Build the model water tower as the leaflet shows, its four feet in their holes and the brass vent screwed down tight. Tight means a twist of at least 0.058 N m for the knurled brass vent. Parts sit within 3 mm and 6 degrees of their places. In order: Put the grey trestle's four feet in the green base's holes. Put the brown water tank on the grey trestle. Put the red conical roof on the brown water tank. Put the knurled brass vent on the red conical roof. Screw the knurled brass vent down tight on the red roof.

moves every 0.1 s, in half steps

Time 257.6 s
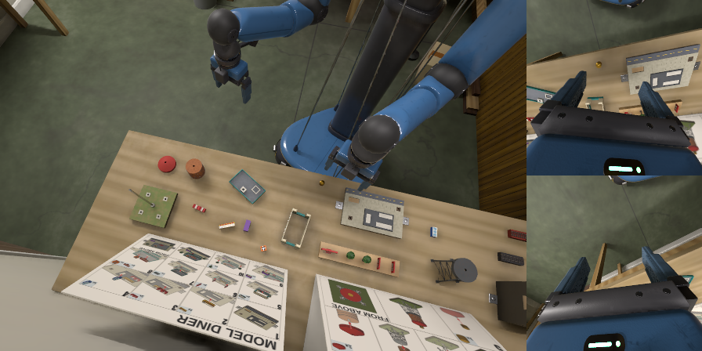C570 R480673382500600500581500441094e539638430 L558673310500600500581500441094e618635359

hold
L506500493500498500500
L515500481500496500500
L531498462500492500500
L549498441500486500484
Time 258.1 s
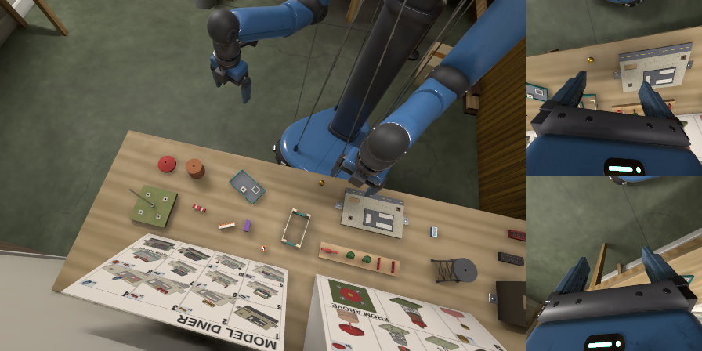C570 R480673382500600500581500441094e539638430 L563673304500600500583500445087e619635358

L561498432500482500500
L566498427500482500500
L570496428500482500500
L570496430498480500500
L571496432498480500500
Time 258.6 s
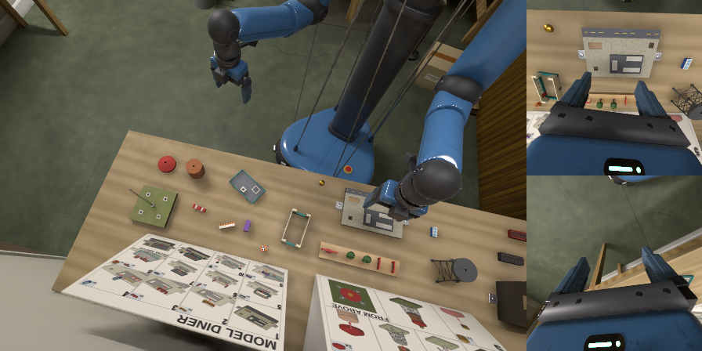C570 R480673381500600500581500441094e539638430 L582672284499600500592501461078e622634351

L573496433499482498500
L575496433500482498500
L577498436500482500500
L578498438498482500500
L578500438498480500500
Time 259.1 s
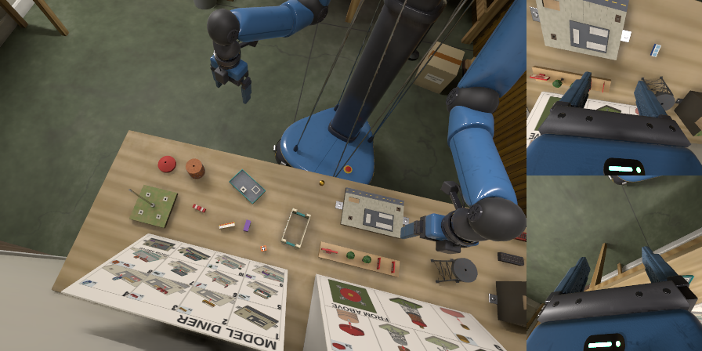C570 R480673381500600500581500441094e539638430 L603672266500600500598500478078e626631341

L578502438498480500500
L579504442500482498500
L579506444500482498500
L577508444498482500500
L564508455498488500500
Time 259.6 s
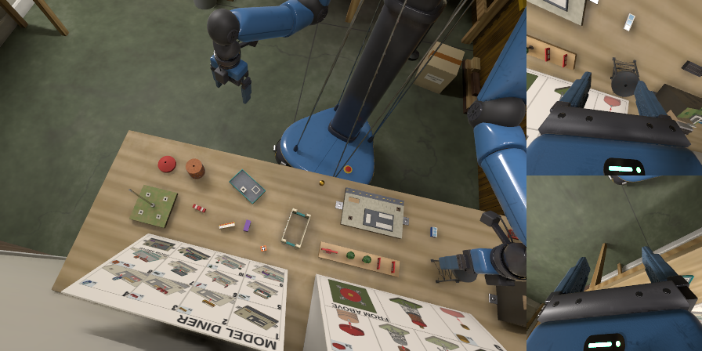C570 R480673381500600500581500441094e539638430 L625674250500600500600500495078e632626329

L542506471498494500500
L522504485
hold
L500498500
hold
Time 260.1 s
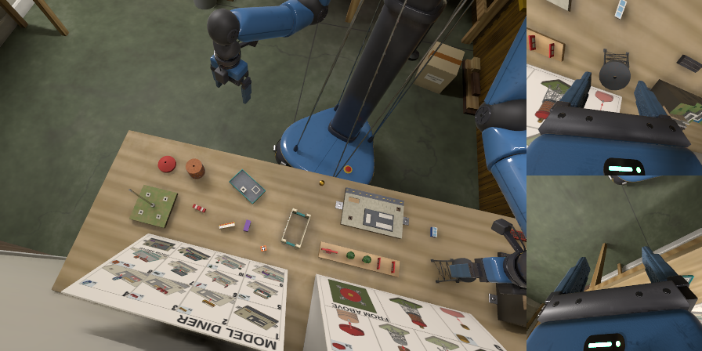C570 R480673382500600500581500441094e539638430 L629674247500600500600500497078e634624326

hold
hold
L501504504502496500500
L501508506502494500500
L501518504500496500500
L499526504500498500500
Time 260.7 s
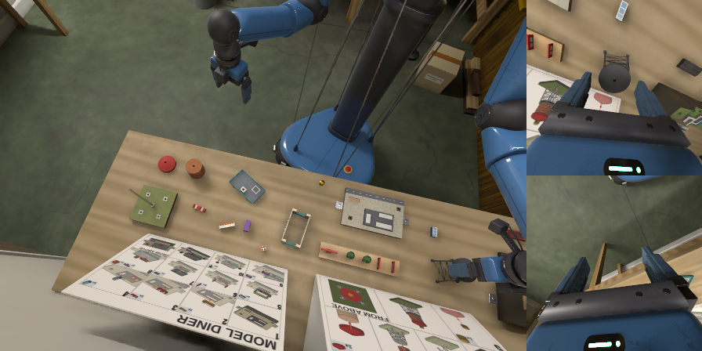C570 R480673381500600500581500441094e539638430 L629677247500600500600500499078e634625327

L500522502500498500500
L500514500
hold
hold
L500498500500500500477
hold
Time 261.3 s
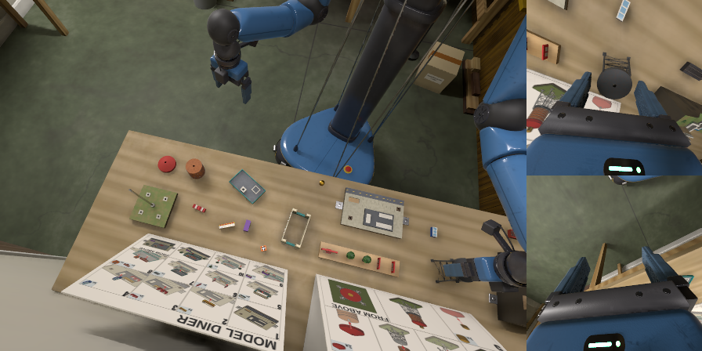C570 R480673381500600500581500441094e539638430 L629680248500600500600500500078e634625327

L500500500
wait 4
L500498500500500500495
hold
hold
hold
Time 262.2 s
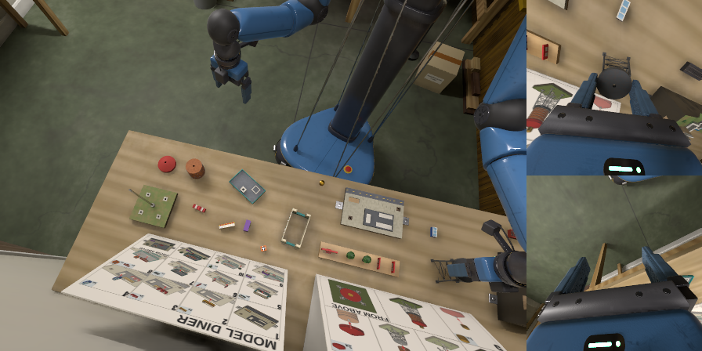C570 R480673381500600500581500441094e539638430 L629680248500600500600500500058e634625327

L495486503
L488470506
L466452513498500501500
L444440520495500503500
L428440526495500505500
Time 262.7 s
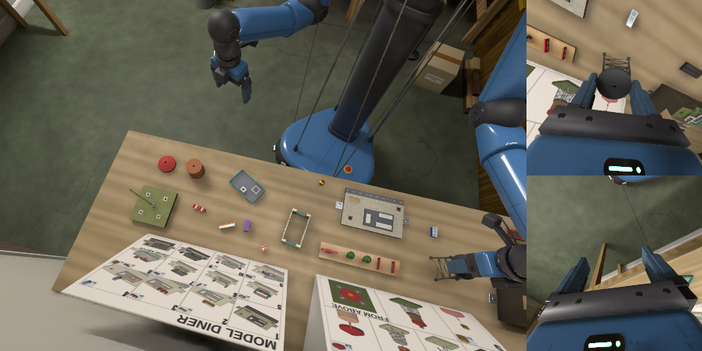C570 R480673381500600500581500441094e539638430 L622670250499600498600501500058e632626329

L420444527494500507500
L416450526492500506500
L414456525492500506500
L412458525492500506500
L409458522492500506500
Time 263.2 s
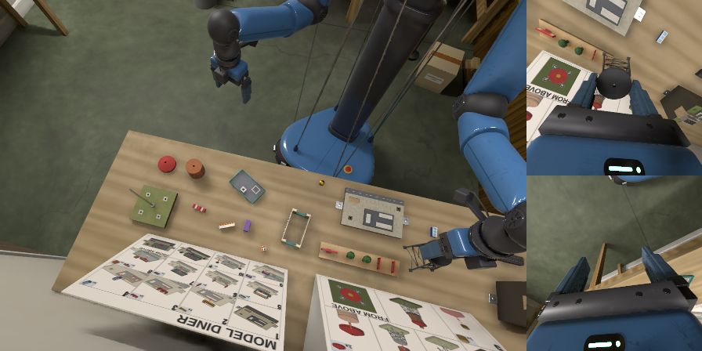C570 R480673381500600500581500441094e539638430 L598657257493599490600507500058e625628334

L407462521492500506500
L407464519492500506500
L405466519492500506500
L406468517492500506500
L409472514492500506500
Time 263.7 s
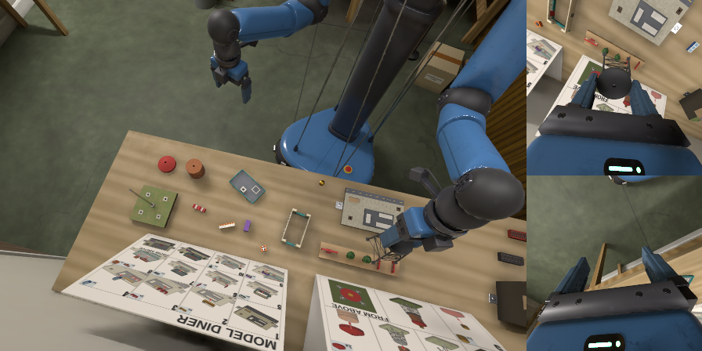C570 R480673381500600500581500441094e539638430 L572647263488598483599512500058e614626335

L413476511494502507500
L432482509
L458488505498500501500
L481494502
L496496501500500502500
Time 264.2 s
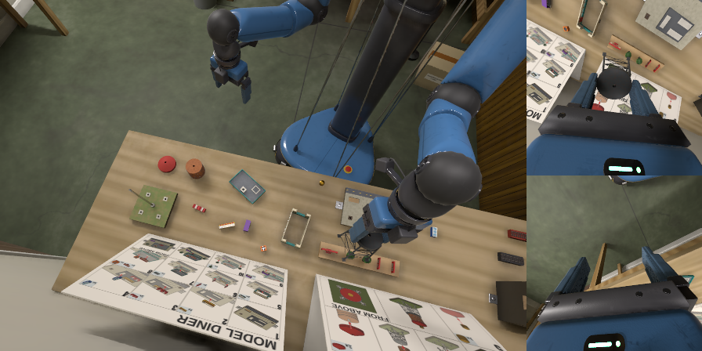C570 R480673381500600500581500441094e539638430 L556643265485597480599515499058e607623334

hold
hold
hold
B502496500
B506488500
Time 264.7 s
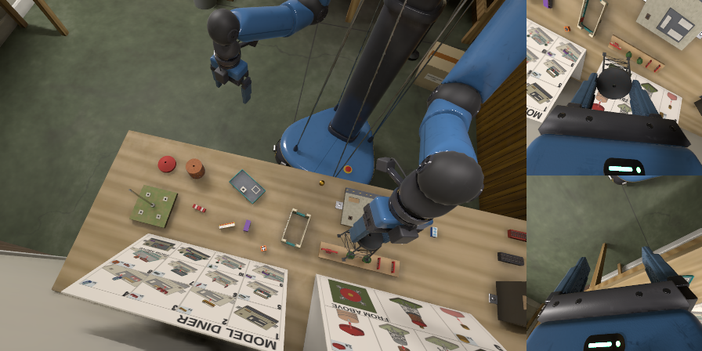C570 R480673382500600500581500441094e539638430 L556643265484597480599516499058e607623334

B511479500
B516471500
B520464499
B523458499
B525452500
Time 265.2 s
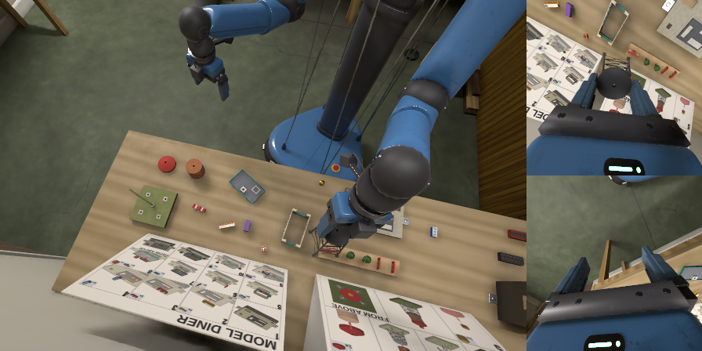C570 R460673384500600500580500441094e519638433 L536643268485597480599515499058e587623336

B528448500
B529445499
B531442499
B531440499
B532441499
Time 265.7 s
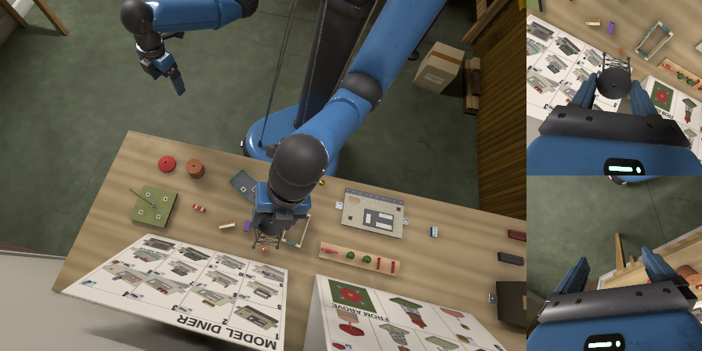C570 R425673390500600500580500440094e484638438 L501643273484597480599516498058e552623342

B531443500
B529445500
B527449499
B525454499
B521460500
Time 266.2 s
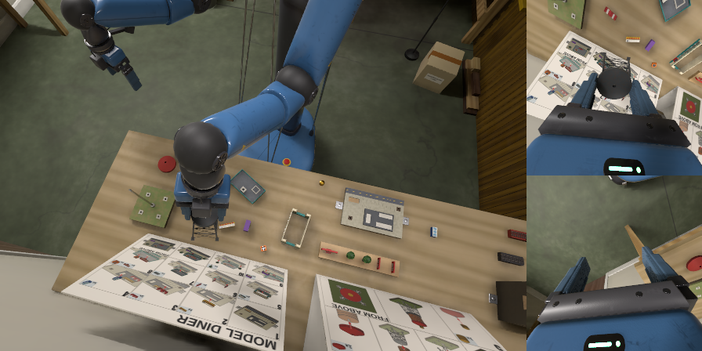C570 R391673395500600500580500440094e451638443 L467643278485597480599515498058e519623347

B517467500
B514475500
B510483500
B505491500
hold
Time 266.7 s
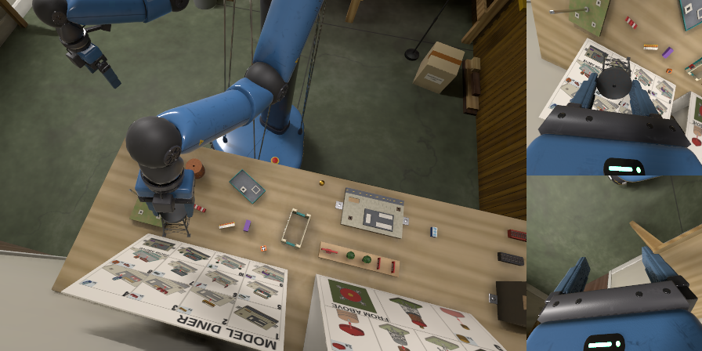C570 R377673397500600500580500440094e437638445 L453643280485597480599515498058e505623349

hold
hold
hold
hold
hold
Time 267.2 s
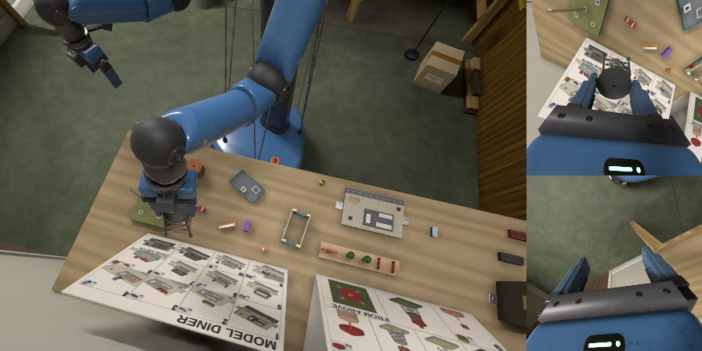C570 R378673397500600500580500440094e438638445 L454643280484597480599516498058e505623349

hold
R502498500
hold
hold
L489494510500502500500
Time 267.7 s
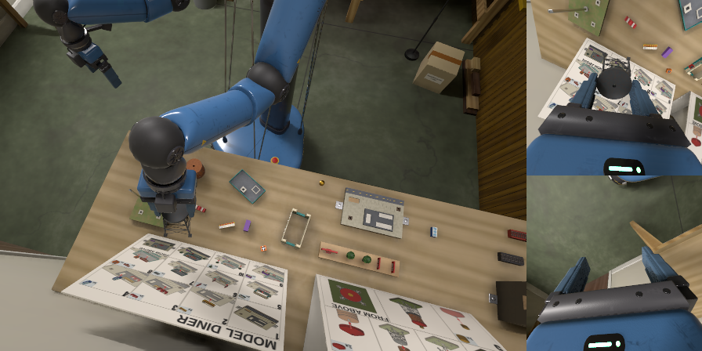C570 R378673397500600500580500440094e437638445 L454643280484597480599515498058e505623349

L474490523500506502500
L456482541498512501500
L442476556498516501500
L432472562497518503500
L428472563497518503500
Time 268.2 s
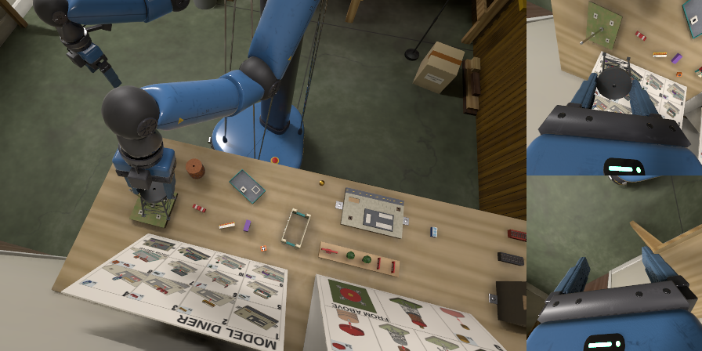C570 R378673397500600500580500440094e437638445 L441637292480596480598517486058e500623353

L425478557497518503500
L426486546497518503500
L440496527500512502500
L463504510500506502500
L483504502
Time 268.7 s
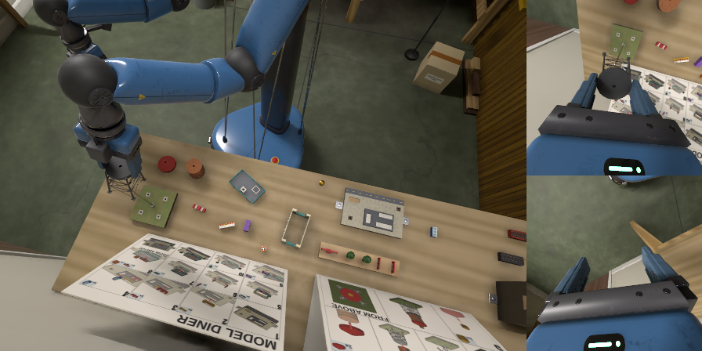C570 R378673397500600500580500440094e437638445 L424635302476595481595518473058e492620356

hold
hold
hold
L499506498503500497500
L497516493505500495500
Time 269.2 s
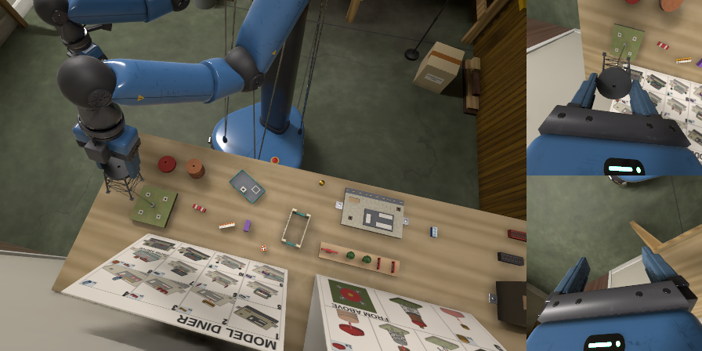C570 R378673397500600500580500440094e437638445 L423636302477595482595518473058e491619355

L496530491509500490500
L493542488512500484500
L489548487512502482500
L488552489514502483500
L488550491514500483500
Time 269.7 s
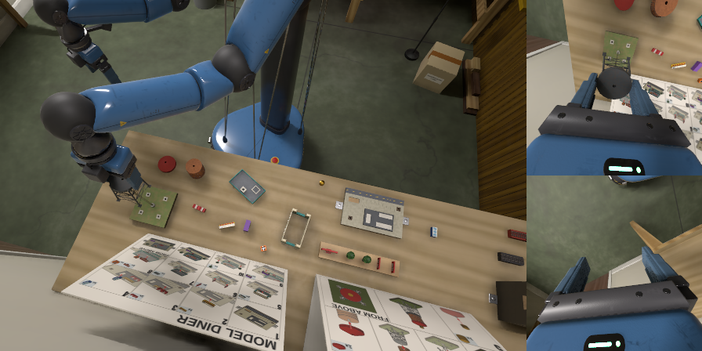C570 R378673397500600500580500440094e437638445 L421648299490599493596507474058e486613351

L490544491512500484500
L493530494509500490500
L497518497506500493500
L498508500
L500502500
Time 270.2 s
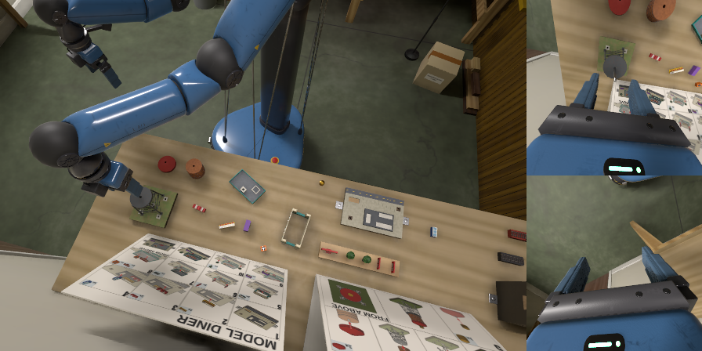C570 R378673397500600500580500440094e437638445 L419655297500600500597500474053e481606347

hold
hold
L500500500500500500525
hold
hold
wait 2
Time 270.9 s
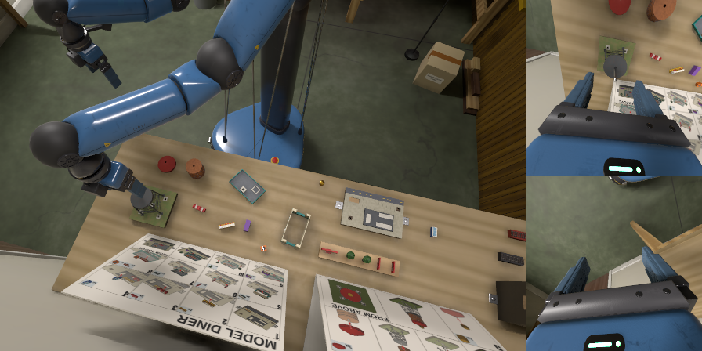C570 R378673397500600500580500440094e437638445 L419656297500600500597500474077e481606347

hold
hold
hold
L500508500500496500500
L502518500500490500500
L502532500500482500500
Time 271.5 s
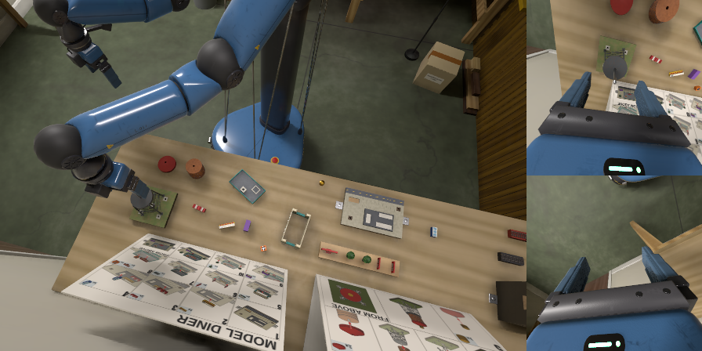C570 R378673397500600500580500440094e437638445 L419658297500600500598500480078e481606347

L502546500500476500500
L502556500500472500500
L502556499500472500500
L502548499498480501500
L500540500498490501500
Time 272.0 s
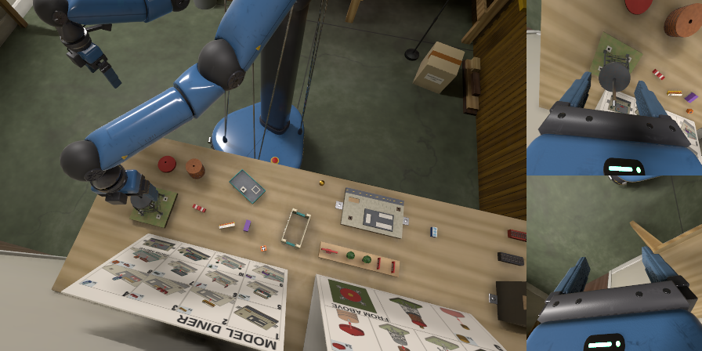C570 R378673397500600500580500440094e437638445 L419673297500600500600500502078e482607347

L501530502500496500500
L502518500
L500510500
hold
hold
L500498500500500500476
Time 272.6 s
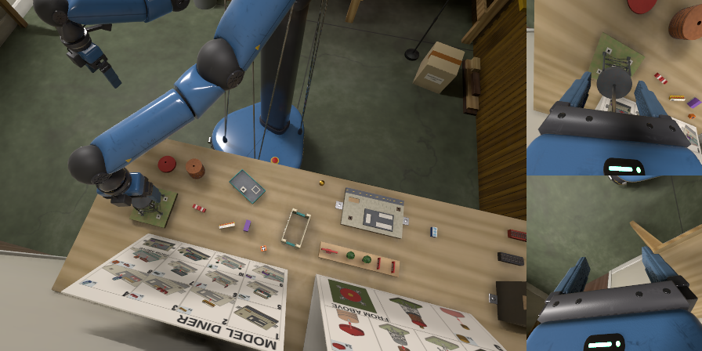C570 R378673397500600500580500440094e437638445 L419677297500600500600500503078e481606347

hold
hold
hold
hold
hold
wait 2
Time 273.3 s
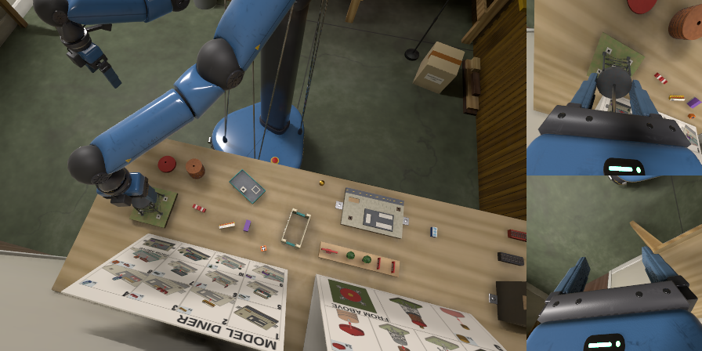C570 R378673397500600500580500440094e437638445 L419677297500600500600500503058e481606347

L500492500500502500495
L500486500500506500500
L500490500500516500500
L500498500500528500500
L500500500500532500500
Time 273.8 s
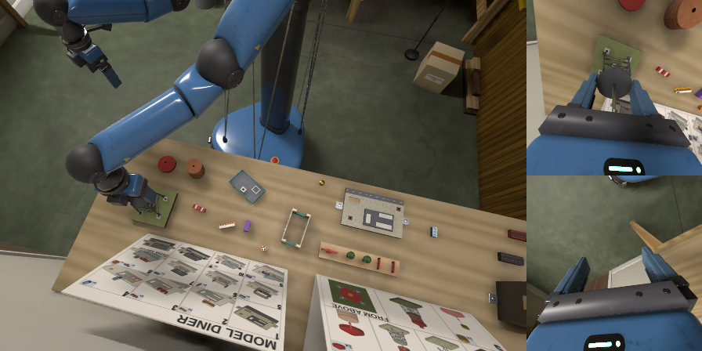C570 R378673397500600500580500440094e437638445 L419675297500600500599500487058e481606347

L500500500500530502500
L500502500500520502500
L500508500500508500500
L500512500
L500512500
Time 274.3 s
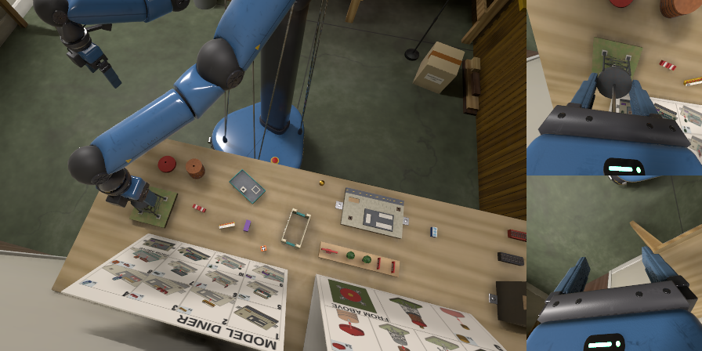C570 R378673397500600500580500440094e437638445 L419677297500600500597500475058e481606346

hold
hold
L500502500500500500517
hold
hold
hold
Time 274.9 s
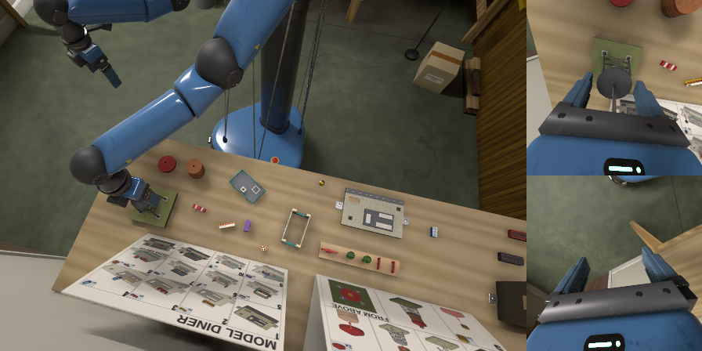C570 R378673397500600500580500440094e437638445 L419678297500600500597500475075e481606346

hold
hold
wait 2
L501498502
hold
L500498500
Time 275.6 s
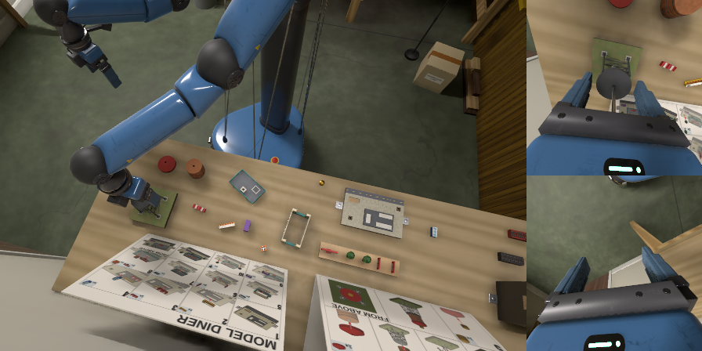C570 R378673397500600500580500440094e437638445 L419678297500600500597500475075e481606347

hold
hold
L507498516
L517496535500500500495
L536502556500502500500
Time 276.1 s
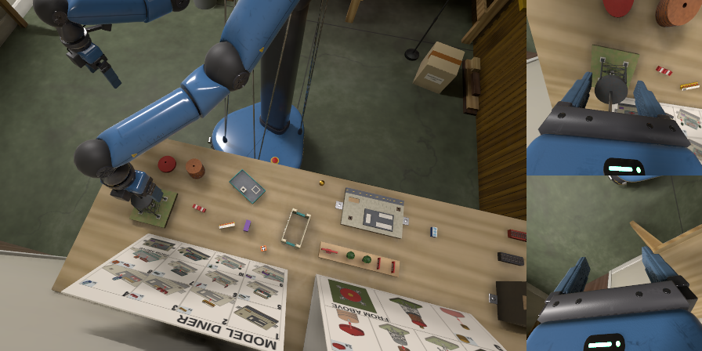C570 R378673397500600500580500440094e437638445 L422677302500600500597500475075e484611350

L556508568
L572518572500502500500
L581526568
L582532562500504498500
L576534555
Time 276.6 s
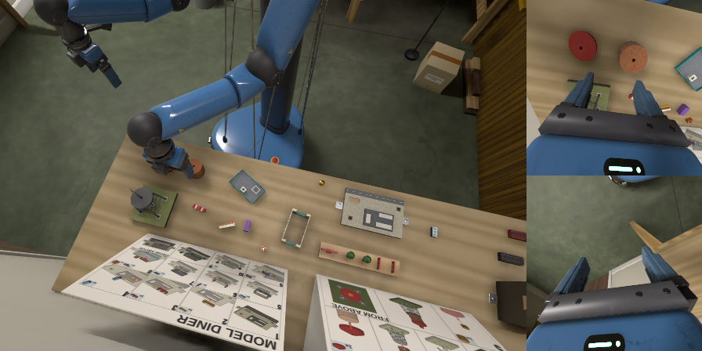C570 R378673397500600500580500440094e437638445 L442683320499600499596500472070e504630367

L556526540
L535518527
L517510514
hold
hold
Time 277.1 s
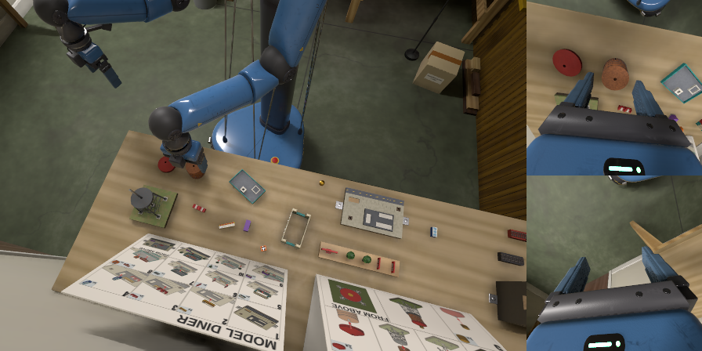C570 R378673397500600500580500440094e437638445 L449686325500600500596500472070e513634373

hold
hold
L501504502
L503512505500502500500
L503526505
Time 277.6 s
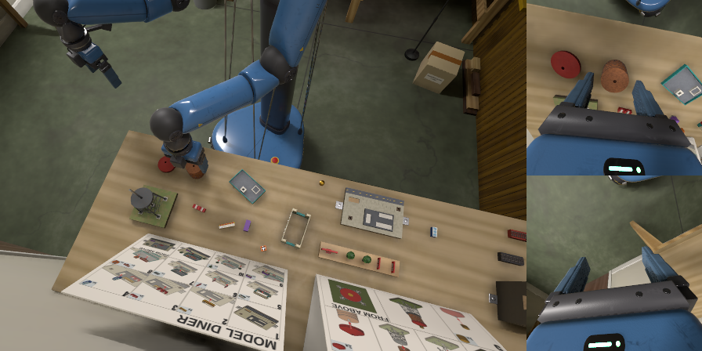C570 R378673397500600500580500440094e437638445 L449689326500600500596500471070e513634373

L501536502
L502538500
L502536500
L500528500
L500518500
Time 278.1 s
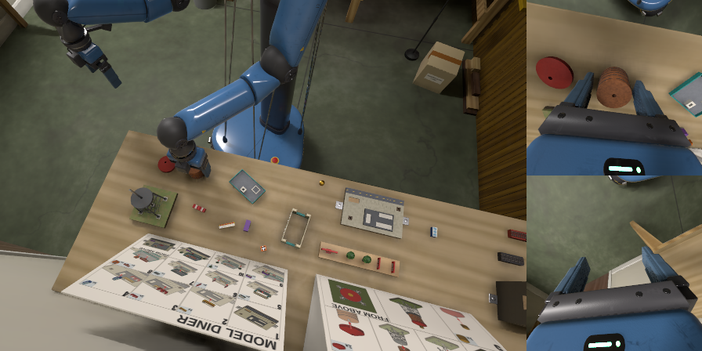C570 R378673397500600500580500440094e437638445 L449698326500600500596500471070e513635374

hold
hold
L500500500500500500477
hold
hold
hold
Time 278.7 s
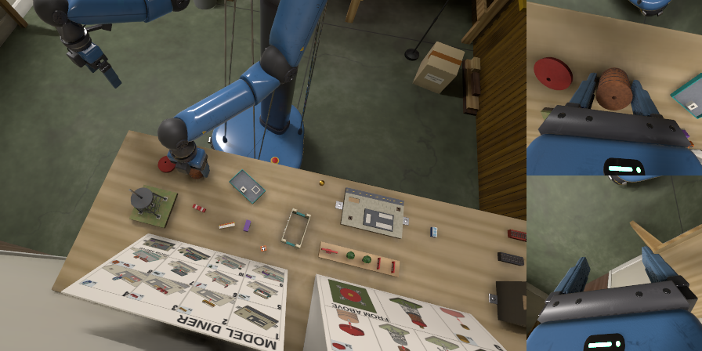C570 R378673397500600500580500440094e437638445 L449699326500600500596500471053e513635374

hold
hold
hold
L500498500500500500497
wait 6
L499484498
L494464492
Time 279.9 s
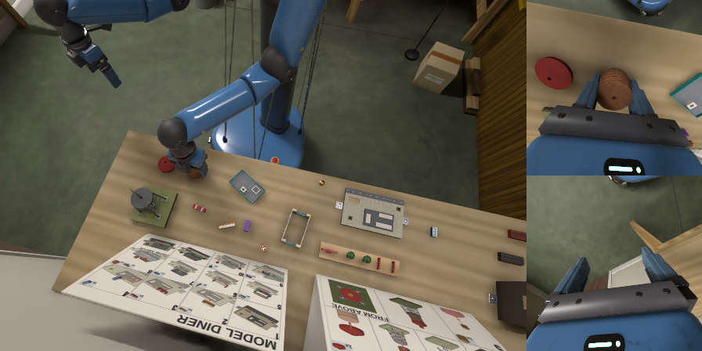C570 R378673397500600500580500440094e437638445 L449697326500600500596500471050e513634373

L486438482
L477420474
L469412466
L464410461
L459414457
